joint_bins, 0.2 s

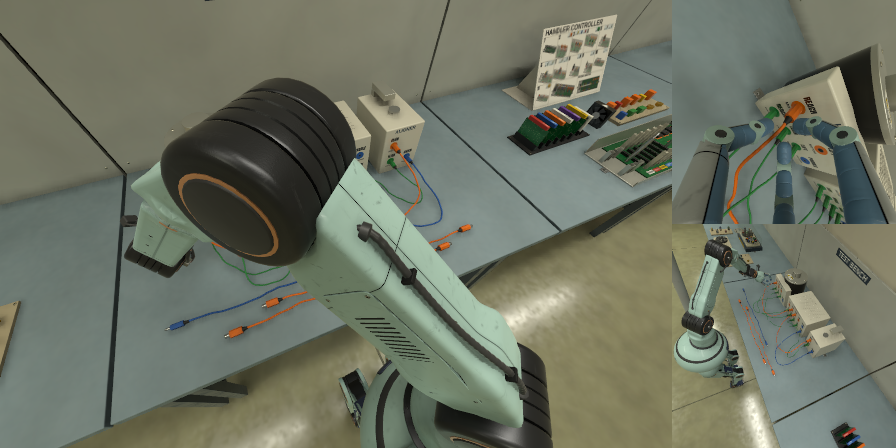R joints -46 35 100 81 -37 6, 541 376 141, 79 3 -61, 34 -85 40, 26, tips 0 -22 146, 18 10 146, -18 10 146. Torso joints 280. Base. Head -22 55. Camera 39 183 670, 53 -22 -82, -38 -93 0

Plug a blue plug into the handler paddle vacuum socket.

127 116 153 85 136 156 49 128 127 129 132 131 130 124 130 130 128 128 128 128 128 128
